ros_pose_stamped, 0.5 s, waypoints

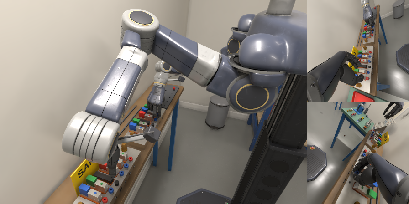R 398 -57 46, 1 -2 -100, -7 100 -2, 6, tips 15 35 124, 24 54 126, 6 58 125, -11 43 56, -22 42 51. L 368 395 179, 0 0 -100, -57 82 0, 27, tips 15 -26 124, 24 -67 125, 6 -67 125, -10 -40 66, -21 -39 59. Base. Camera 156 661 581, 30 -80 -52, -93 -36 2
right_pose: {position: {x: 0.3980, y: -0.0567, z: 0.0456}, orientation: {x: -0.036, y: 0.999, z: -0.009, w: 0.006}}
right_gripper: {position: 0.0063}
right_thumb: {thumb_x: 0.0148, thumb_y: 0.0346, thumb_z: 0.1238}
right_index: {index_x: 0.0236, index_y: 0.0540, index_z: 0.1255}
right_middle: {middle_x: 0.0059, middle_y: 0.0580, middle_z: 0.1252}
right_ring: {ring_x: -0.0106, ring_y: 0.0433, ring_z: 0.0557}
right_little: {little_x: -0.0220, little_y: 0.0422, little_z: 0.0512}
left_pose: {position: {x: 0.3683, y: 0.3947, z: 0.1793}, orientation: {x: 0.301, y: -0.954, z: 0.001, w: 0.002}}
left_gripper: {position: 0.0266}
left_thumb: {thumb_x: 0.0148, thumb_y: -0.0258, thumb_z: 0.1245}
left_index: {index_x: 0.0236, index_y: -0.0673, index_z: 0.1250}
left_middle: {middle_x: 0.0061, middle_y: -0.0675, middle_z: 0.1250}
left_ring: {ring_x: -0.0099, ring_y: -0.0399, ring_z: 0.0657}
left_little: {little_x: -0.0213, little_y: -0.0388, little_z: 0.0594}
base: {forward: 0.0000, left: 0.0000, turn_left: 0.000}

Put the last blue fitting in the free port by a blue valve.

right_pose: {position: {x: 0.3987, y: -0.0582, z: 0.0428}, orientation: {x: -0.036, y: 0.999, z: -0.009, w: 0.006}}
right_gripper: {position: 0.0000}
right_thumb: {thumb_x: 0.0148, thumb_y: 0.0336, thumb_z: 0.1238}
right_index: {index_x: 0.0236, index_y: 0.0530, index_z: 0.1255}
right_middle: {middle_x: 0.0059, middle_y: 0.0570, middle_z: 0.1252}
right_ring: {ring_x: -0.0103, ring_y: 0.0428, ring_z: 0.0558}
right_little: {little_x: -0.0215, little_y: 0.0417, little_z: 0.0516}
left_pose: {position: {x: 0.3685, y: 0.3947, z: 0.1793}, orientation: {x: 0.301, y: -0.954, z: 0.001, w: 0.001}}
left_gripper: {position: 0.0271}
left_thumb: {thumb_x: 0.0147, thumb_y: -0.0259, thumb_z: 0.1245}
left_ring: {ring_x: -0.0099, ring_y: -0.0397, ring_z: 0.0649}
left_little: {little_x: -0.0208, little_y: -0.0388, little_z: 0.0593}
base: {forward: 0.0000, left: 0.0001, turn_left: 0.000}
